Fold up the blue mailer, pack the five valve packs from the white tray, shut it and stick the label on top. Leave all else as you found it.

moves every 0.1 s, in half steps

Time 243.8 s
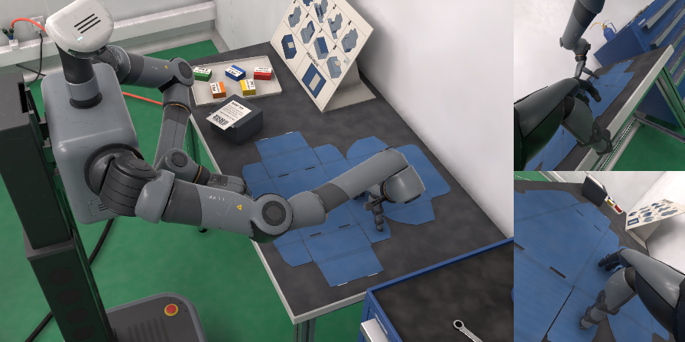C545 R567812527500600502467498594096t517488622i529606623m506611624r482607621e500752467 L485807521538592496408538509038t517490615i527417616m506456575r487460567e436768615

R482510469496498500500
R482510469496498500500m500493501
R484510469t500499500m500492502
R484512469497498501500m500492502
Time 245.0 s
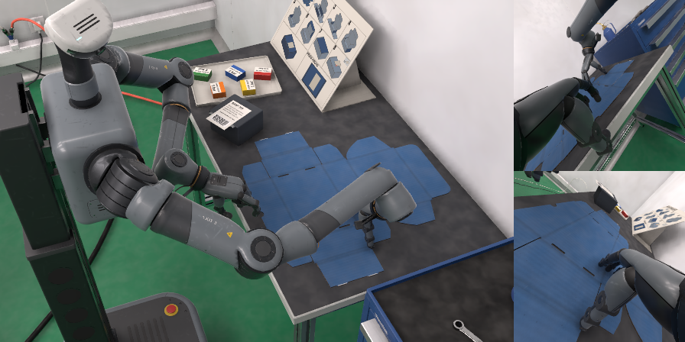C545 R559812514500600502464498593096t517487622i529606623m506608624r482607621e495757449 L485807521538592496408538509038t517490615i527417616m506456575r487460567e436768615

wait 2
Ri500501500m500499500
Rt500495498i501507497m500503499r500502499
Rt500487494i502514492m500507495r499508496
R497510496496498500500t500480488i502518487m500516490r499512492
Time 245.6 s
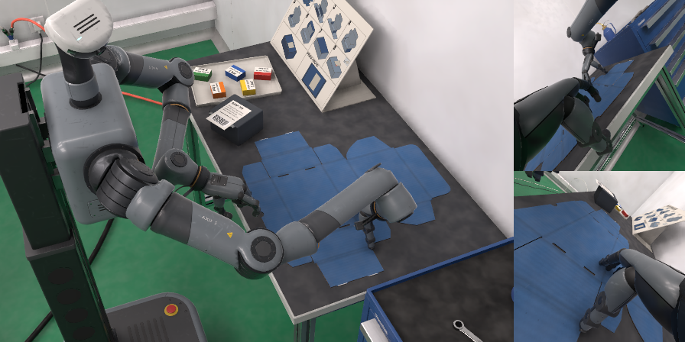C545 R559813513500600502464498593096t517482620i530611621m506612622r482609620e495757449 L485807521538592496408538509038t517490615i527417616m506456575r487460567e436768615

R496508498t500481486i502519485m500517488r498519486
Rt500488490m500512491r499513489
Rm500508493
Rr499506495
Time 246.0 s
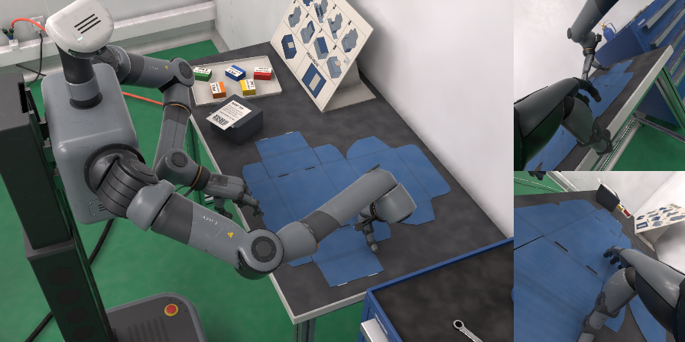C545 R559814513500600500464500593096t517464607i532629607m506628610r480626607e495757449 L485807521538592496408538509038t517490615i527417616m506456575r487460567e436768615

Rm500503497
R502500505
R509498518
R514498534500502500500
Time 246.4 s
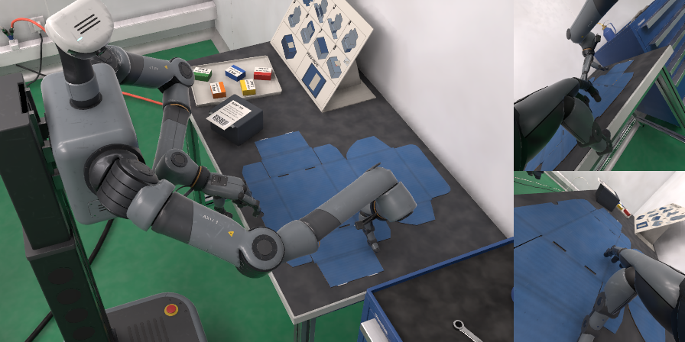C545 R560814514500600500464500593096t517463607i532630606m506631607r479631604e496756451 L485807520538592496408538509038t517490615i527417616m506456575r487460567e436768615

R517500551
R521500560502504501500
R526498563
R524500555501504498500
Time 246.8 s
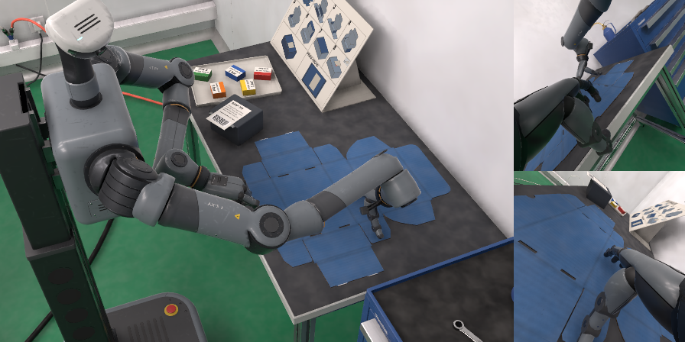C545 R565814527499600501466499594096t517463607i532630606m506631607r479631604e500754465 L485807521538592496408538509038t517490615i527417616m506456575r487460567e436768615

R516508539
R510512521
R504506506
hold
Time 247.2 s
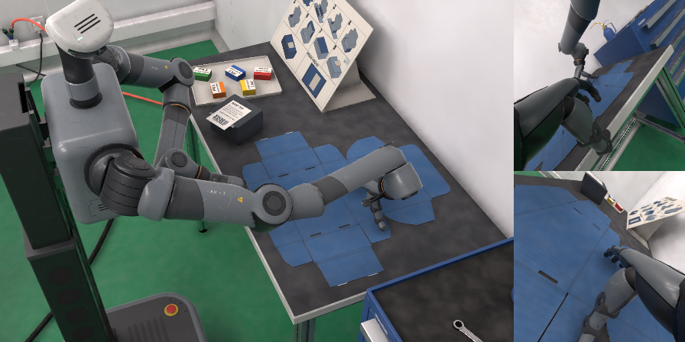C545 R567815532499600501467499594096t517463607i532630606m506631607r479631604e500751474 L485807521538592496408538509038t517490615i527417616m506456575r487460567e436768615

hold
R500500500
hold
R500504500502500501500
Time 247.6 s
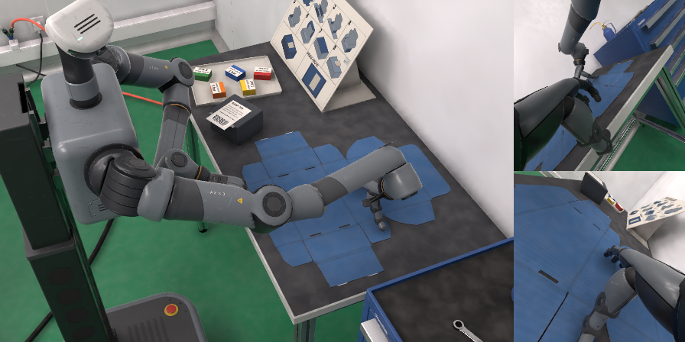C545 R567815532500600501467499594096t517463607i532630606m506631607r479631604e500751474 L485807521538592496408538509038t517490615i527417616m506456575r487460567e436768615

R500508500
R500508500
R500508500
R499510502
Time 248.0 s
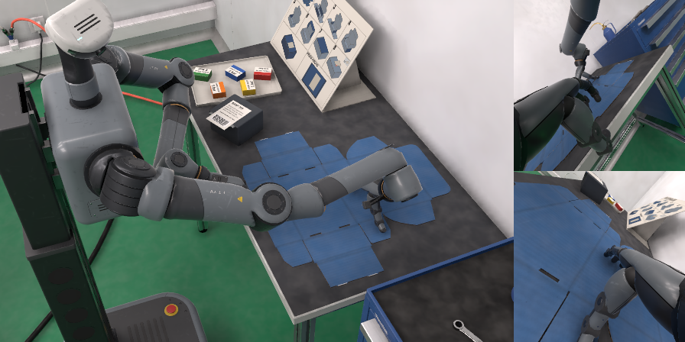C545 R567816532500600502467498594096t517463606i532630606m506631607r479631604e500751476 L485807521538592496408538509038t517490615i527417616m506456575r487460567e436768615

R500510500
hold
R498510499
Rm500499501
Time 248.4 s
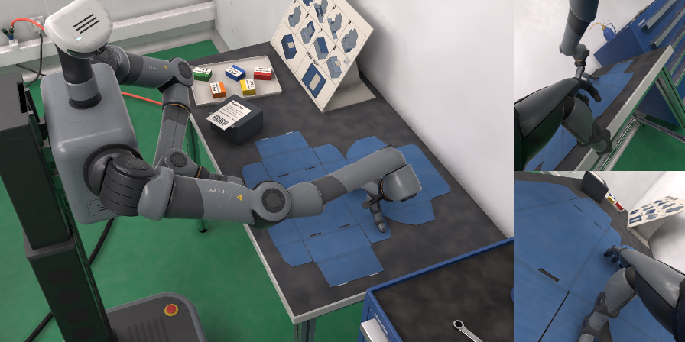C545 R567817532500600501467499594096t517463606i532630606m506632607r479631604e500751476 L485807521538592496408538509038t517490615i527417616m506456575r487460567e436768615

hold
hold
R497510496
R495510493
R491510487
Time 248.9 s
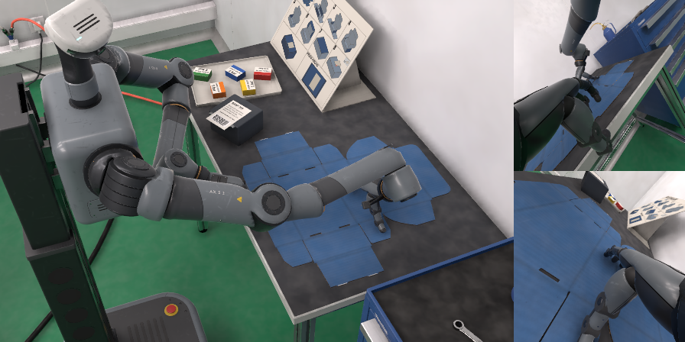C545 R567817532500600501467499594096t516463606i532630606m506632607r479631604e500752475 L485807521538592496408538509038t517490615i527417616m506456575r487460567e436768615

R488510480m500498502
R486512475501498503500t502500500
R487512473
R487512473t503500500m500497502
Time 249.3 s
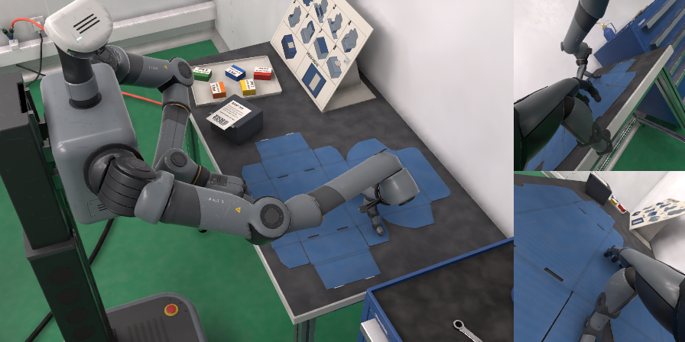C545 R564817529500600501466499594096t515463606i532630606m506632607r479631604e499755468 L485807521538592496408538509038t517490615i527417616m506456575r487460567e436768615

R485512472t503500500
R488512476501500503500t503500500
Rt504500500m500496502
hold
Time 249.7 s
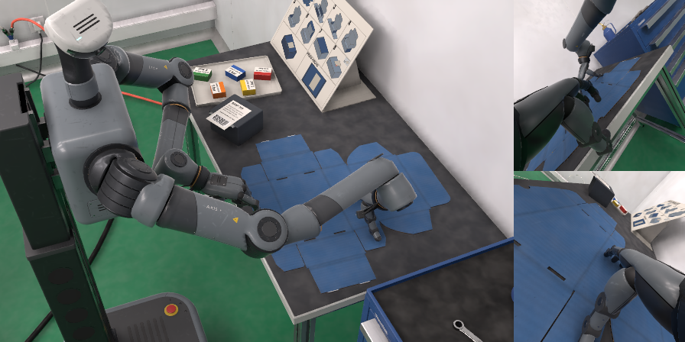C545 R562817525500600502465499594096t516463606i532630606m506632607r479631604e498757462 L485807521538592496408538509038t517490615i527417616m506456575r487460567e436768615

hold
R498512495
R496512489t503500500
R495512484499504502500
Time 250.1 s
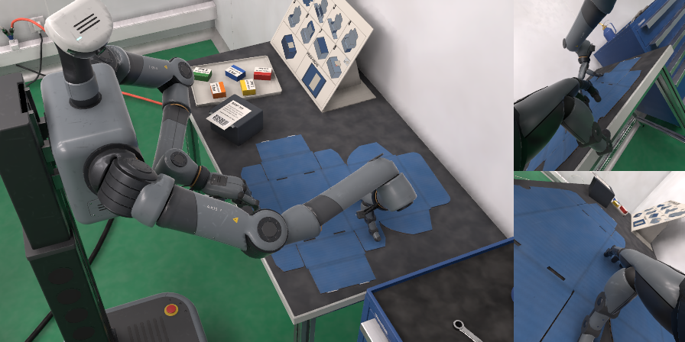C545 R562817525500600502465499594096t517463606i532630606m506631607r479631604e498757461 L485807521538592496408538509038t517490615i527417616m506456575r487460567e436768615

R491512478
R489514474501506503500
R488512471501508503500m500496502
R488512471499508502500
